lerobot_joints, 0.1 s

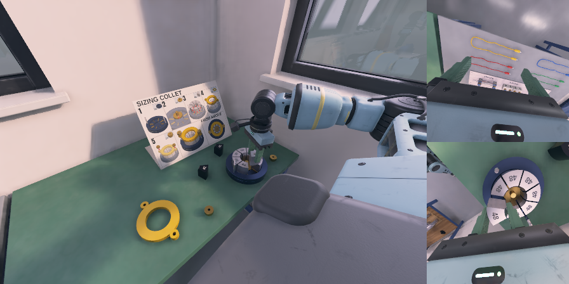R joints 74 90 -56 112 88 -86 139, 377 -497 116, 0 0 -100, 90 -45 0, 37. L joints 16 114 10 86 114 -93 0, 408 581 307, 0 0 -100, 0 100 0, 110. Torso joints 437. Base. Head -45 38. Camera 158 -61 541, 56 -56 -62, -71 -71 0
{"right_j1.pos": 74.5, "right_j2.pos": 90.2, "right_j3.pos": -56.3, "right_j4.pos": 112.3, "right_j5.pos": 88.3, "right_j6.pos": -85.6, "right_j7.pos": 138.7, "right_grip.pos": 34, "left_j1.pos": 15.9, "left_j2.pos": 113.9, "left_j3.pos": 9.5, "left_j4.pos": 86.1, "left_j5.pos": 113.5, "left_j6.pos": -93.0, "left_j7.pos": 0.3, "left_grip.pos": 100, "t1.pos": 437.3, "forward.pos": 0.0, "left.pos": 0.0, "turn_left.pos": 0.0, "pan.pos": -45.0, "tilt.pos": 38.0}

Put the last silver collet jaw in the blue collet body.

{"right_j1.pos": 74.3, "right_j2.pos": 90.3, "right_j3.pos": -56.4, "right_j4.pos": 112.6, "right_j5.pos": 88.2, "right_j6.pos": -85.4, "right_j7.pos": 138.8, "right_grip.pos": 25, "left_j1.pos": 15.9, "left_j2.pos": 113.8, "left_j3.pos": 9.5, "left_j4.pos": 86.1, "left_j5.pos": 113.5, "left_j6.pos": -93.0, "left_j7.pos": 0.3, "left_grip.pos": 100, "t1.pos": 437.4, "forward.pos": 0.0, "left.pos": -0.2, "turn_left.pos": 0.0, "pan.pos": -45.0, "tilt.pos": 38.0}
